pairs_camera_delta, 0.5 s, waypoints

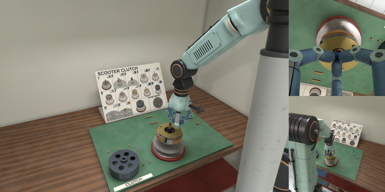R 140 121 793, -1 87 48, -97 11 -22, 8, tips 0 -12 132, 10 6 133, -10 6 133. Base. Camera 654, 1 -88 -48

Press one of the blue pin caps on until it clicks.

position x=-30 y=+32 z=-7 rotation rx=-0.4 ry=+0.3 rz=+0.5 grip=-8 thumb thumb_x=+0 thumb_y=+5 thumb_z=-3 index index_x=-7 index_y=-5 index_z=-6 middle middle_x=+7 middle_y=-4 middle_z=-6 | base forward=+0 left=+0 turn_left=+0.0
